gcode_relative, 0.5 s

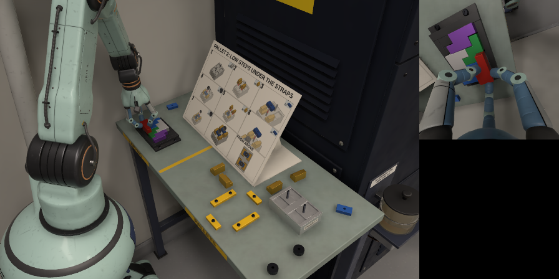R 235 324 908, 5 -2 -100, -73 68 -6, 23, tips 0 -25 146, 9 5 146, -20 11 146. Base. Camera 10 -697 1679, 32 69 -65, 89 -46 -4

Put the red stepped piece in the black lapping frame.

G91 G1 X0.3 Y-0.1 Z-4.6 A-3.1 B-2.5 C0.1 S8.3
M100 (index) 1.0 -0.1 -0.2
